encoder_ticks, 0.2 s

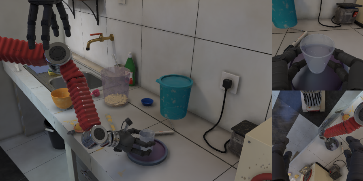R joints 120 -5 -73 58 107 -115 -19, 465 81 504, 0 0 -100, 0 100 0, 126, tips 18 -74 147, 18 74 147, -18 74 147, -18 -74 147. L joints 88 12 -136 69 -149 70 42, 724 253 48, 75 52 -42, 57 -82 0, 52, tips 18 33 146, 18 -35 147, -18 -34 147, -18 31 147. Torso joints 459. Camera 771 -553 654, -10 90 -42, 99 12 1
3411,1995,1213,2709,3270,736,1828,126,18,-74,147,18,74,147,-18,74,147,-18,-74,147,3047,2190,499,2832,356,2850,2528,52,18,33,146,18,-35,147,-18,-34,147,-18,31,147,459

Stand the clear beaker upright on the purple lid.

3411,1996,1213,2710,3270,736,1828,126,18,-74,147,18,74,147,-18,74,147,-18,-74,147,3047,2189,499,2832,356,2851,2528,68,18,43,146,18,-43,147,-18,-43,147,-18,44,147,459
